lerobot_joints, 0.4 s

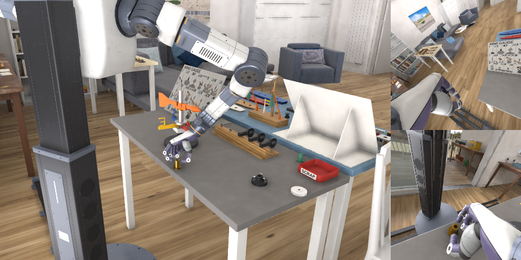R joints 47 55 -106 98 107 -46 -76, 221 -215 20, -36 -10 -93, -27 96 0, 17, tips 17 24 106, 17 70 108, 6 43 74, -10 40 66, -21 39 60. L joints 49 102 -26 128 85 -75 57, 419 402 513, 5 -13 -99, -94 -35 0, 0, tips 15 -38 125, 16 -56 126, 6 -44 74, -10 -40 66, -22 -39 59. Torso joints 810. Base. Camera -754 -812 598, 82 44 -36, 47 -88 0
{"right_j1.pos": 47.0, "right_j2.pos": 54.6, "right_j3.pos": -106.4, "right_j4.pos": 98.1, "right_j5.pos": 106.9, "right_j6.pos": -46.2, "right_j7.pos": -75.9, "right_grip.pos": 18, "right_thumb_x.pos": 16.8, "right_thumb_y.pos": 24.3, "right_thumb_z.pos": 106.3, "right_index_x.pos": 17.3, "right_index_y.pos": 69.7, "right_index_z.pos": 107.5, "right_middle_x.pos": 6.5, "right_middle_y.pos": 43.2, "right_middle_z.pos": 74.4, "right_ring_x.pos": -10.1, "right_ring_y.pos": 40.3, "right_ring_z.pos": 66.4, "right_little_x.pos": -21.1, "right_little_y.pos": 39.4, "right_little_z.pos": 59.5, "left_j1.pos": 48.5, "left_j2.pos": 101.8, "left_j3.pos": -25.8, "left_j4.pos": 128.1, "left_j5.pos": 85.4, "left_j6.pos": -75.0, "left_j7.pos": 56.8, "left_grip.pos": 0, "left_thumb_x.pos": 15.1, "left_thumb_y.pos": -38.3, "left_thumb_z.pos": 124.6, "left_index_x.pos": 16.0, "left_index_y.pos": -55.7, "left_index_z.pos": 125.8, "left_middle_x.pos": 6.3, "left_middle_y.pos": -43.5, "left_middle_z.pos": 74.4, "left_ring_x.pos": -9.6, "left_ring_y.pos": -40.4, "left_ring_z.pos": 66.2, "left_little_x.pos": -21.6, "left_little_y.pos": -39.4, "left_little_z.pos": 59.0, "t1.pos": 810.2, "forward.pos": 0.0, "left.pos": 0.0, "turn_left.pos": 0.0}

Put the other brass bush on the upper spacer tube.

{"right_j1.pos": 46.2, "right_j2.pos": 53.9, "right_j3.pos": -106.2, "right_j4.pos": 96.8, "right_j5.pos": 107.1, "right_j6.pos": -45.9, "right_j7.pos": -76.7, "right_grip.pos": 18, "right_thumb_x.pos": 16.8, "right_thumb_y.pos": 24.6, "right_thumb_z.pos": 106.7, "right_index_x.pos": 17.3, "right_index_y.pos": 69.8, "right_index_z.pos": 107.6, "right_middle_x.pos": 6.5, "right_middle_y.pos": 43.2, "right_middle_z.pos": 74.5, "right_ring_x.pos": -10.2, "right_ring_y.pos": 40.8, "right_ring_z.pos": 65.6, "right_little_x.pos": -21.6, "right_little_y.pos": 39.3, "right_little_z.pos": 59.6, "left_j1.pos": 48.5, "left_j2.pos": 101.8, "left_j3.pos": -25.8, "left_j4.pos": 128.1, "left_j5.pos": 85.4, "left_j6.pos": -74.9, "left_j7.pos": 56.8, "left_grip.pos": 0, "left_thumb_x.pos": 14.5, "left_thumb_y.pos": -38.6, "left_thumb_z.pos": 124.4, "left_index_x.pos": 15.8, "left_index_y.pos": -55.8, "left_index_z.pos": 125.8, "left_middle_x.pos": 6.3, "left_middle_y.pos": -43.6, "left_middle_z.pos": 74.6, "left_ring_x.pos": -9.7, "left_ring_y.pos": -40.8, "left_ring_z.pos": 65.5, "left_little_x.pos": -21.3, "left_little_y.pos": -39.3, "left_little_z.pos": 59.3, "t1.pos": 810.2, "forward.pos": 0.0, "left.pos": 0.0, "turn_left.pos": 0.0}
